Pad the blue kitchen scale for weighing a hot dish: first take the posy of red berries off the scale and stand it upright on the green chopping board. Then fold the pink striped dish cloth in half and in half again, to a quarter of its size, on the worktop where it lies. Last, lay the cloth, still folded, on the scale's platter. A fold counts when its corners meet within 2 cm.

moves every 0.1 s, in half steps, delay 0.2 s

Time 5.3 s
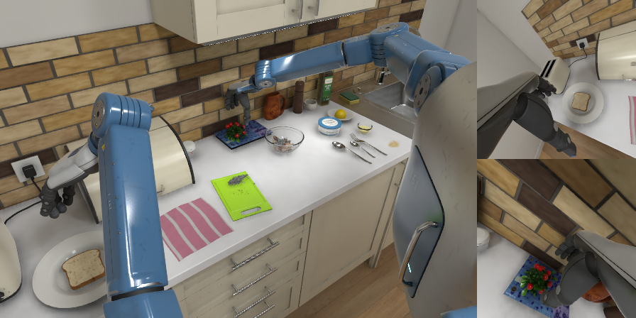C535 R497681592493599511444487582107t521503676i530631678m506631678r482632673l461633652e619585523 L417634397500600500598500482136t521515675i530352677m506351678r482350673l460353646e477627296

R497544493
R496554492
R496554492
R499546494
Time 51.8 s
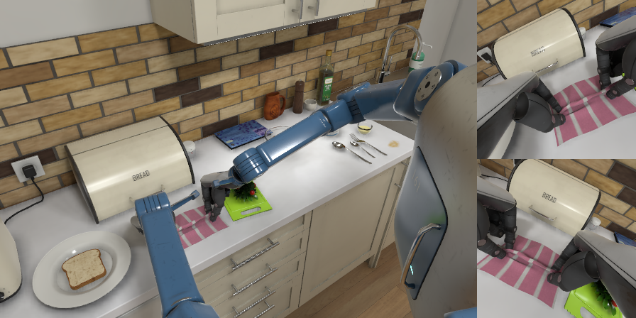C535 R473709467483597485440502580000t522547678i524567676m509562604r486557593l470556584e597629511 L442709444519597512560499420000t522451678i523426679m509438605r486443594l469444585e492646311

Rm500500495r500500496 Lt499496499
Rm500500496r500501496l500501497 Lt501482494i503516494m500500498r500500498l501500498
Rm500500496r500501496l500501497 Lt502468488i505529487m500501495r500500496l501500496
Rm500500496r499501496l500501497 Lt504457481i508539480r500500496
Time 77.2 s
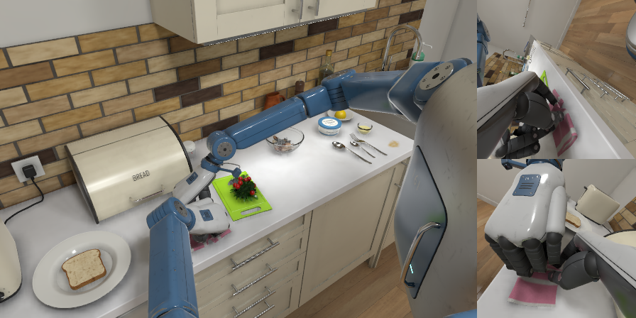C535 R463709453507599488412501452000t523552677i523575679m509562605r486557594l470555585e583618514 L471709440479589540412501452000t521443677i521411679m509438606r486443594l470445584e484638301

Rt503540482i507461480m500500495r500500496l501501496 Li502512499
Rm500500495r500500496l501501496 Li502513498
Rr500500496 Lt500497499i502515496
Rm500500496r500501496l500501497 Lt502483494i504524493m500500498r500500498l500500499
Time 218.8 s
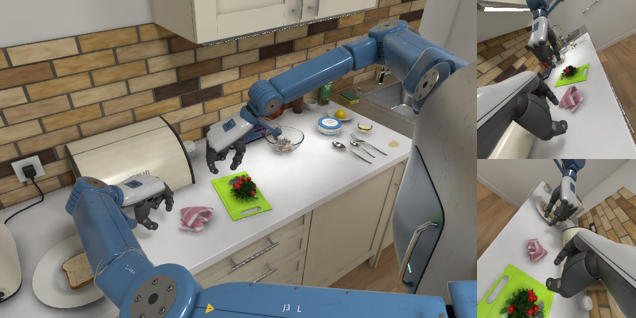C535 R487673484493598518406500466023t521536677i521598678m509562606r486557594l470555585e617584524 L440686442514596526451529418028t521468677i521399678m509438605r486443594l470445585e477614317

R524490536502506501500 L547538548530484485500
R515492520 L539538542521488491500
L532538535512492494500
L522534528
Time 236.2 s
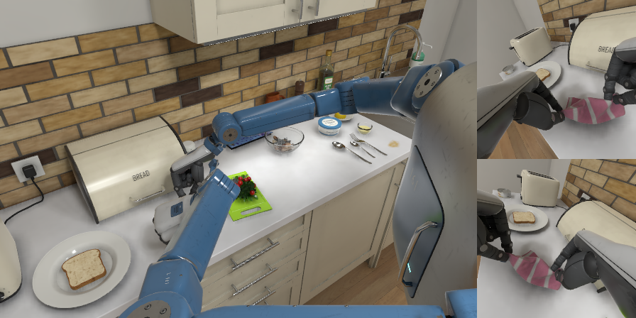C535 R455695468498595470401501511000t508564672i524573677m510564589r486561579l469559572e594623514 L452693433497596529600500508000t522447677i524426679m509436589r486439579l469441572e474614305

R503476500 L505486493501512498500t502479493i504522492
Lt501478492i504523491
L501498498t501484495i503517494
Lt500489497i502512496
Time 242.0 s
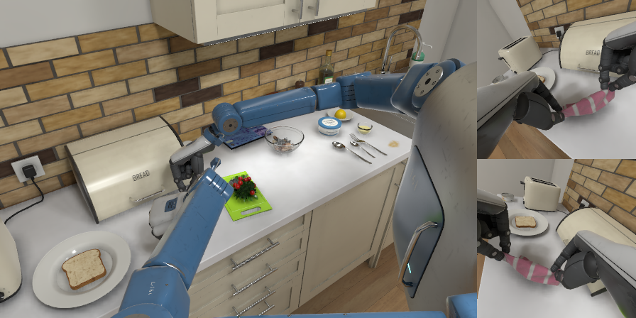C535 R456688469498596471400500509000t508563673i524572677m510564589r486561579l469559572e595619515 L452688431503596529600500492000t522447677i523426679m509436589r486439579l469441572e471610299

R530438485497524493500 L494438491499524492500t500488496i502513496e484452474
R538430480499528492500 L492428490499528492500t501486496i503515495e482442473
R541426480499530492500i503484493 L495422489499532492500t501483495i503517494e485444470
R543434477497532490500 L498432489499534492500t501481494i503518493e488450472
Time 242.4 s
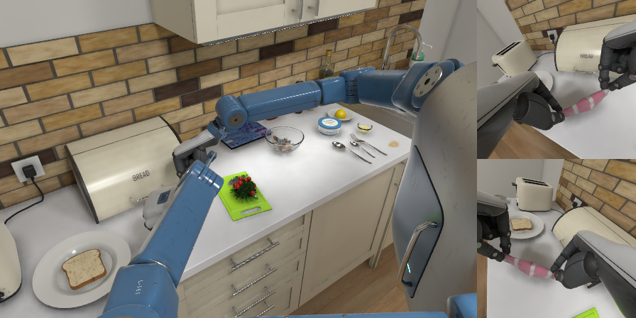C535 R460679467497595470402503521000t508563673i524572677m510564589r486561579l469559572e597616517 L451679430510596527598496479000t522447678i524427678m509436589r486439579l469441572e469605295

R543448474497534490500i503484494 L497446490499536492500t501479493i503520492
R546466469497534490500 L497462493499536494500t502478492i504523491
R546478469497534493500t514512497 L497474493499536494500i504523491
R547482467497534493500 L499480494499536494500
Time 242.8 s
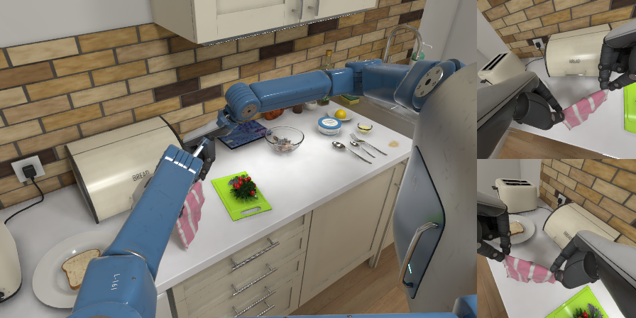C535 R468667463494595469410508544000t509563673i526571677m510564589r486561579l469559572e601610519 L451667428520596522590491457000t522446677i523426679m509436589r486439579l469441572e466594289

R547486465497534493500 L501482496499536494500
R546486462497534493500 L502482497500536497500e499488502
R545490461499534494500 L504484498500536497500
R541490463499532494500 L506484499500532497500
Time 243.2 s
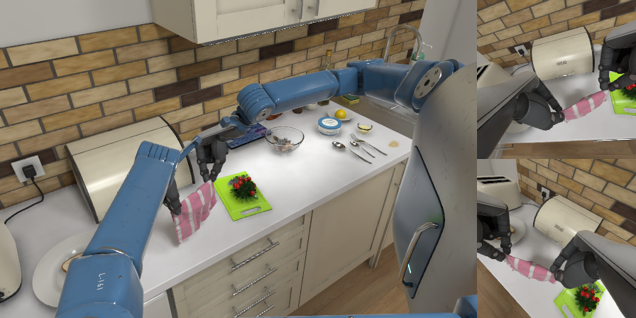C535 R477664457489595470424511564000t509562673i526571677m510564589r486561579l469559572e602609520 L451664427527595514576487436000t522446677i523426679m509436589r486439579l469441572e465590287

R533492470499524494500e474528489 L507488497501526496500
R522494479499516494500e476518493 L504492498501518498500
R512498489e485514494
R505498493500502497500e489510495
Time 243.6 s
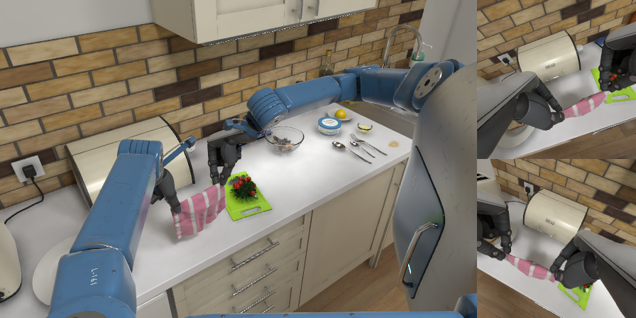C535 R484661452484594471439513578000t509562673i526571677m510564589r486561579l469559572e600614518 L452662427531595507561486422000t522446677i523426679m509436589r486439579l469441572e465589287

Lt501482494i503518493
Lt500488497i502513496
Lt500489497i502512496
hold
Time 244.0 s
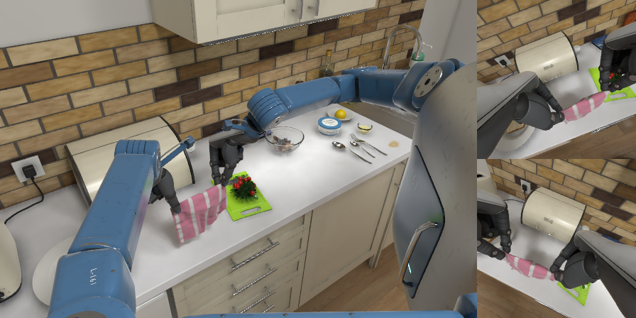C535 R484662451484595471441514579000t509562673i526571677m510564589r486561579l469559572e598615517 L452662427531595507559486421000t522446677i523426679m509436589r486439579l469441572e465589288

R502498497
hold
hold
hold
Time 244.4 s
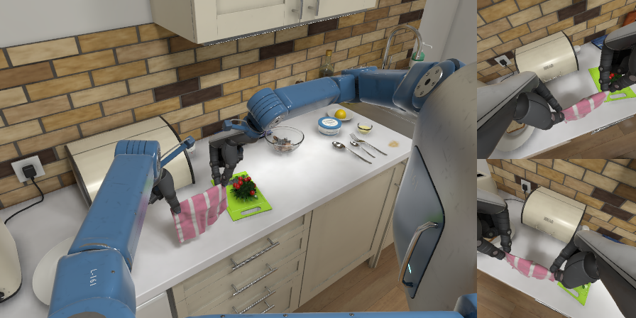C535 R484662451485595471441514579000t509562673i526571677m510564589r486561579l469559572e598615517 L452662427531595507559486421000t521446677i523426679m509436589r486439579l469441572e465589287

hold
hold
hold
hold
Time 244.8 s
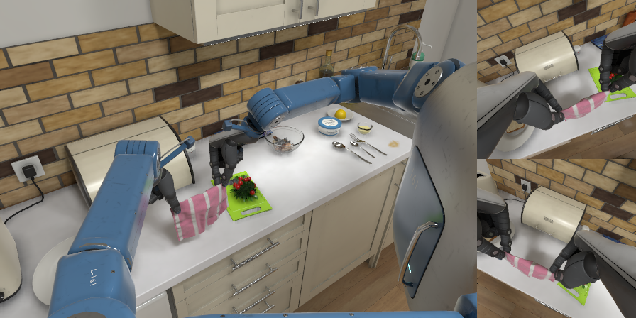C535 R484662451485595471441514579000t509562673i526571677m510564589r486561579l469559572e598615517 L452662427531595507559486421000t521446677i523426679m509436589r486439579l469441572e465589287

hold
hold
hold
hold
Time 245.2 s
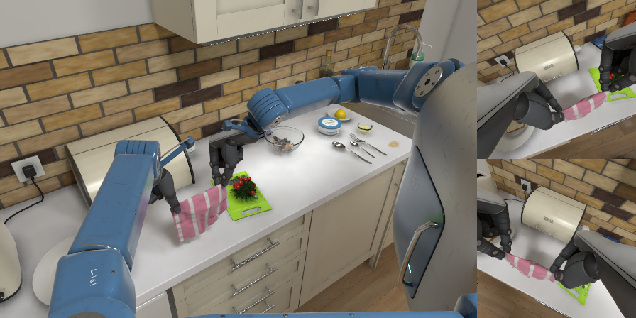C535 R484662451485595471441514579000t509562673i526571677m510564589r486561579l469559572e598615517 L452662427531595507559486421000t521446677i523426679m509436589r486439579l469441572e465589287

hold
hold
hold
hold
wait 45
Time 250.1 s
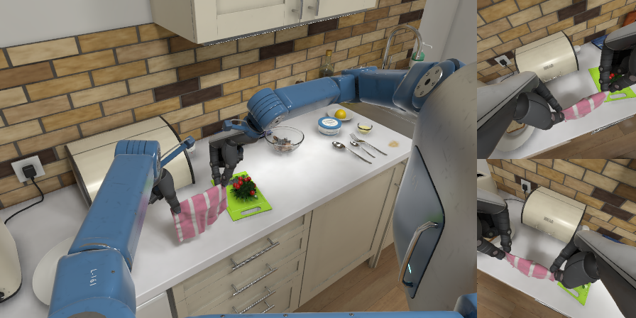C535 R484662451485595471441514579000t509562673i526571677m510564589r486561579l469559572e598615517 L452662427531595507559486421000t521446677i523426679m509436589r486439579l469441572e465589287

hold
hold
hold
hold
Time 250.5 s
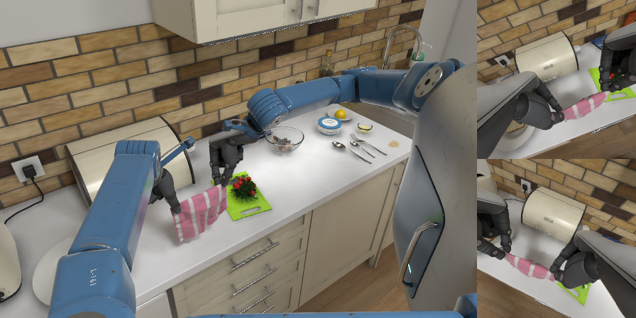C535 R484662451485595471441514579000t509562673i526571677m510564589r486561579l469559572e598615517 L452662427531595507559486421000t521446677i523426679m509436589r486439579l469441572e465589287

hold
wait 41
R489496516503500502500 L489498516503500502500
R474496538507500505500 L474498538507500505500
R457496561510500507500 L459498559509500509500
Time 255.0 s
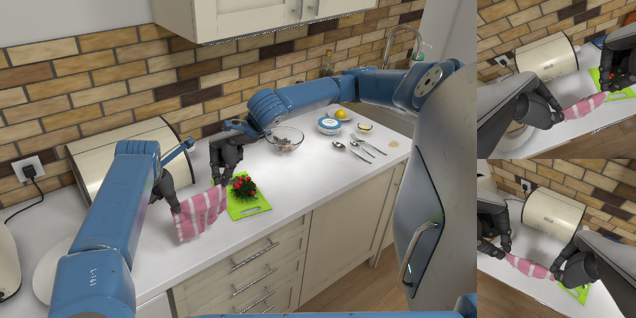C535 R484662451485595471441514579000t509562673i526571677m510564589r486561579l469559572e598615517 L452662427531595507559486421000t521446677i523426679m509436589r486439579l469441572e465589287

R451498570511500508500 L452498569510500510500t501487496i503515495e508512565
R448498574513500509500 L448496574512500511500t501485495i503517494e512512567
R449496572515500510500 L448494571514498512500t501483494i503519493e513518568
R449494572515502510500 L448494571514498512500t501481493i503520492e518518569
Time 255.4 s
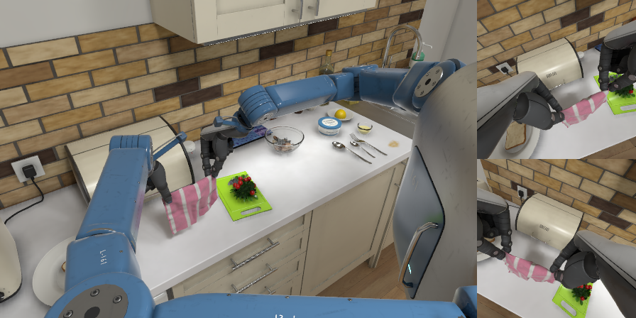C535 R475662464481596478440507580000t509562673i526571677m510564589r486561579l469559572e598613518 L443662440527595512559493420000t522446677i524426679m509436589r486439579l469441572e466591297

R451496570515502510500 L451498570514498512500t502479493i504522492
R453502567513502509500 L453502567514498512500t502478492i504523491
R456508562511502508500 L457508561512498511500
R461514556510502510500 L459514554512498511500
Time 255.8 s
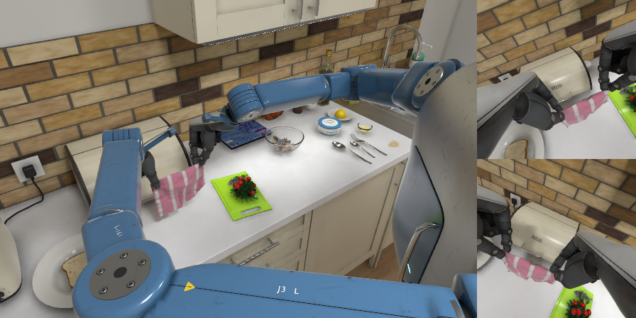C535 R464662479476596486440497580000t509562673i526571677m510564589r486561579l469559572e597613518 L432662455522596519559502419000t523446677i525426679m509436589r486439579l469441572e469594310

R464520551510500510500 L464520548510498510500
R477532536508500506500e495516494 L474532533509498509500
R489542519507502505500e496520492 L487540518507498507500
R502548497e499522492 L501550496
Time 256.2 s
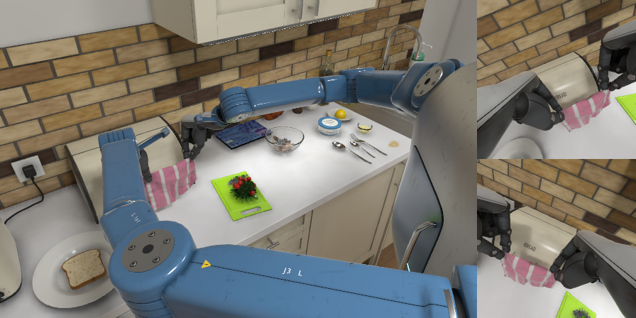C535 R455666490472596492440489579000t509562673i526571677m510564589r486561579l469559572e596615517 L424666466517595524559510420000t522447677i523427679m509436589r486439579l469441572e474599323

R514548480 L512546479504498505500
R521544466503500502500 L523544467
R526544462 L526540462502498504500t501484495i503517494e492518470
R528542461 L529538462t501482494i503519493
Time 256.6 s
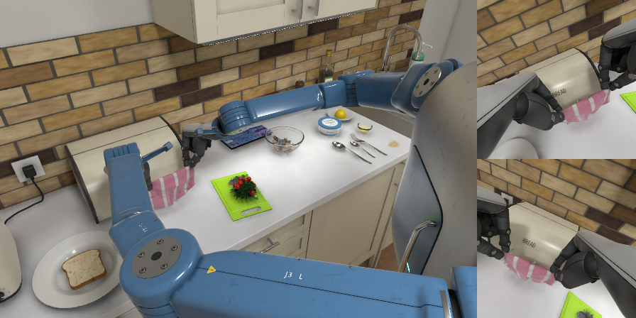C535 R456675490471595494441487579000t509562673i526571677m510564589r486561579l469559572e596618516 L424676466514595526559513420000t522447677i524427679m509436589r486439579l469441572e476605325

R529540462503500500500 L529538459t501480493i503520492
R529540459 L532538461502500501500t502477492i504522491
R529538459503500500500 L532538459
R530538457 L533538457t501481494i503520493
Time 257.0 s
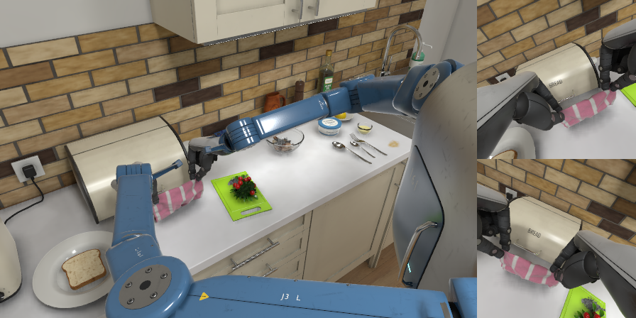C535 R461684483470595496441485579000t509562673i526571677m510564589r486561579l469559572e599622515 L429684459512595527559515421000t522446677i523426679m509436589r486439579l469441572e474608315

R530538457503500500500 L531536456500500500500t502479493i504522492
R530538457504500501500 L533538457502500501500i504523491
R530536457 L532534459t502478492
R529534459503500502500 L532534459503502502500t499479493i498518493
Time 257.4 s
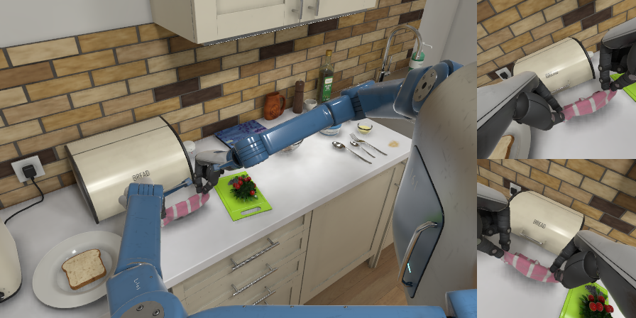C535 R467692475470595497441484579000t509562673i526571677m510564589r486561579l469559572e600627512 L434692451511595528559517421000t523447677i525427678m509436589r486439579l469441572e473613305

R529532459505500503500e502528484 L530532457505502503500t502478493i492513494e506532460
R530532457508500503500e500530483 L531534456505500503500t506478493i495514494e510536458
R530532457508500503500 L532530459505500503500t510481495i500515494
R529530459508500503500 L530528460505500503500t510479494i501517493
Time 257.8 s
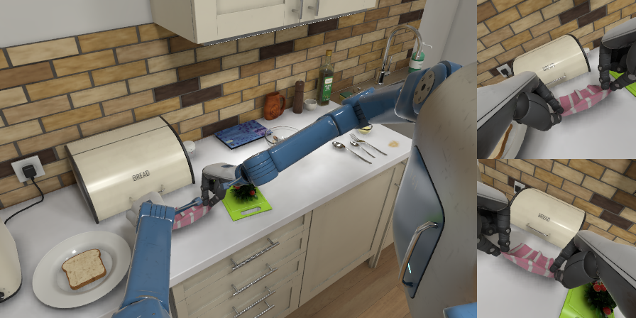C535 R472699467468595500441480578000t509562673i526571677m510564589r486561579l469559572e602633510 L440699443508595531559521422000t512446676i526431677m509436589r486439579l469441572e474621295

R526524462 L529524462505500506500i501518492
R525518464505500503500 L527520465505500506500t511479493
R522514469505500503500 L523516467505500503500
R514508480 L514508480
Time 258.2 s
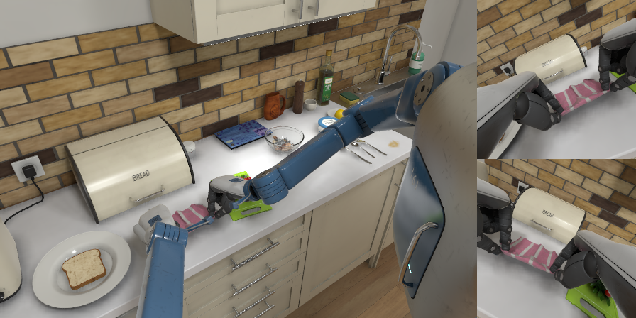C535 R477705460466594504442475577000t509562673i526571677m510564589r486561579l469559572e603639506 L445705436504594534558526423000t514444676i529431677m509436589r486439579l469441572e478630285

R504502491 Lt507486496i496512495
Lt507484495i496513494
Lt508489498i497509497
Lt510490498i500509497
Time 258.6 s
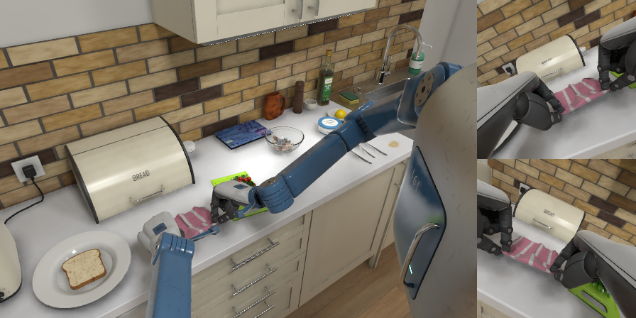C535 R479706457465593506442473577000t509562673i526571677m510564589r486561579l469559572e604642504 L448706433503593536558528423000t513444676i527431678m509436589r486439579l469441572e481635280

hold
R504496498
L503496495
R503496500
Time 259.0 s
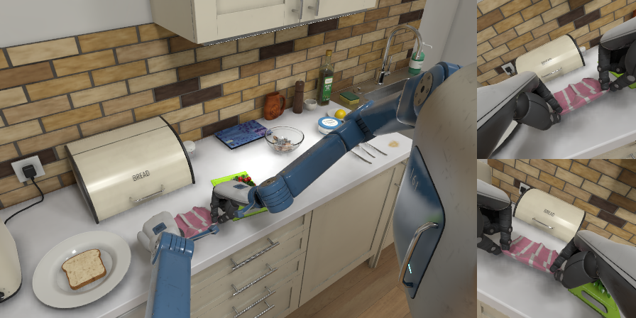C535 R479706457465593506442473577000t509562673i526571677m510564589r486561579l469559572e604642504 L447706433503593536558527423000t511444676i524429678m509436589r486439579l469441572e481635280

hold
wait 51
R502498497t513509498i500489495m500499501r500499501l501499501 Lt511493499i501506498m500500502r500500501l500500501
R503496495t513494501i498504499m499498507r500498506l501498505 L502496494t511504500i499493500m500501507r500501502l501501502
R505496493t513480503i496520501m499498512r500497511l501497509 L503496492t510515501i497481501m500501508r500503508l501503507
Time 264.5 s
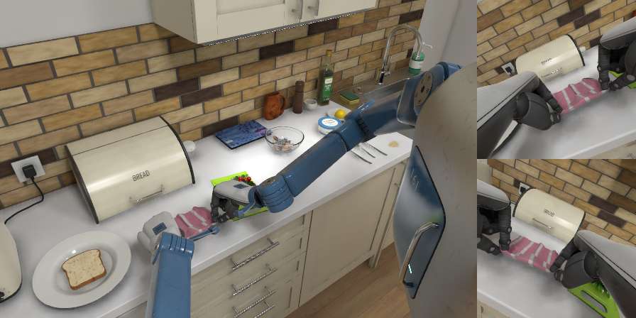C535 R480706457465593506442473577000t509562673i526571677m510564589r486561579l469559572e604642504 L448706433504593536558527423000t511444676i524429678m509436589r486439579l469441572e481635280

R507496493t513476504i497523501m499501510r500497511l501498510 L506496492t507516500i497478500m500502511r500503512l501503511
Rt505482502i497519501m500501506l501499506 L507496493t502513500i498482500m500503507r500502510
R505496493t501493500i499508500m500500503r500500503 L507496493t500506500i499492500m500501505r500500506
R508496489495500497500t500498500i499502500r500500502l500500501 L508498489495500497500m499499503
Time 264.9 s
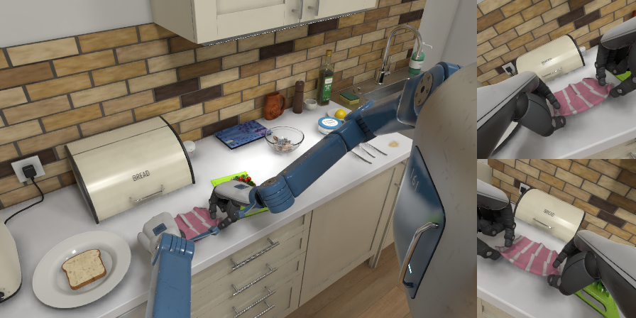C535 R480706456465593506442473577014t521541677i522591678m509563601r486557591l470556583e605642504 L448706432503593536558527423014t521459676i522410678m509438601r486443590l470444582e481635279

R513498482491500491500m500499502 L511500484489500492500
R514500480488500489500 L513498482485500490500t500499500
R513500478485500490500t500501500m500499502 L517498480484502489500t500499500e472450515
R515498479485500490500 L516498477484502489500m500500501e474450513
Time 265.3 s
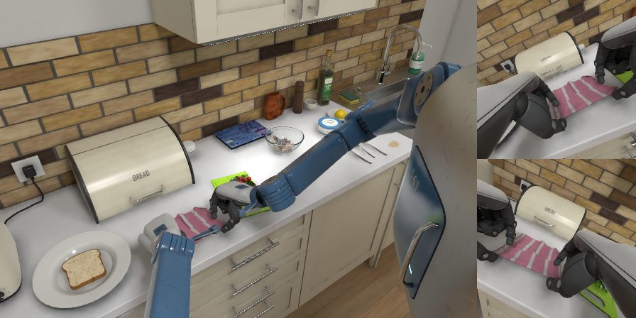C535 R482706454468595502441478578020t522537677i521595678m509562604r486557594l469556584e605642504 L450706429506595532559522422020t521463677i522404678m509438605r486443594l470444584e480633278

R516496477485500490500 L517496475485500490500e479456509
R518496474488500489500 L520496472488500489500e485468504
R519494469490500490500 L521494471489502492500
R521488471489500492500e492496501 L519490469487502491500
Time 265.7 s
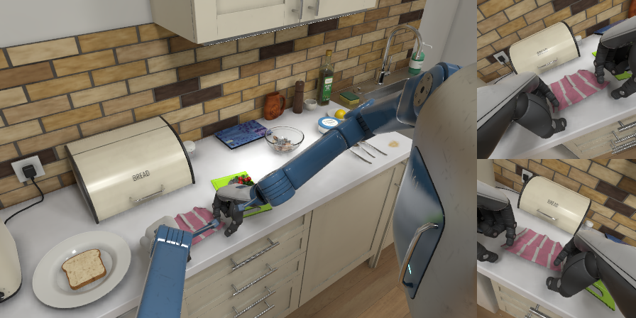C535 R485707449475596493440490580019t522538677i521595678m509562606r486557594l469556584e604641504 L453707425513597522560510421019t521462677i522404678m509439605r486443594l470444584e475625279

R520478475490500493500e493488507 L517478473489500492500
R519454491493500495500e494474515 L504454481
R515432503 L494434488i500501500
R512416514 L483414493498502499500
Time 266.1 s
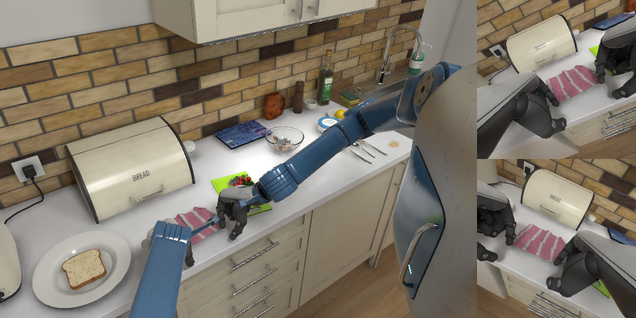C535 R489704444480597486440499580019t522538677i521595678m509562606r486557594l469556584e604640505 L456704419519597515560501420019t521462677i522404678m509439605r486443594l470444584e473619277

R510416517i501500500m499500500 L480414498
R502418528 L473416508e482448515
R494420540 L466422517e484448523
R485426553 L455426529e485452538
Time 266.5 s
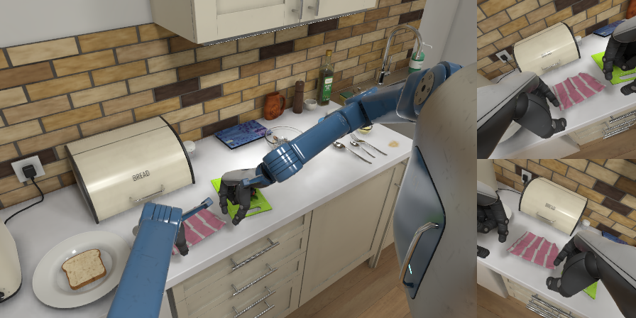C535 R492688447480597485440500580019t522538677i522595678m508562606r486557594l469556584e604632510 L453689418519597515560500420019t521462677i522405678m509439605r486443594l470444584e470611275

R480434559 L451434539m499500500e490462549
R481446555 L455446537e493472549
R485456543 L468458529
R492474521 L484476513i501500500
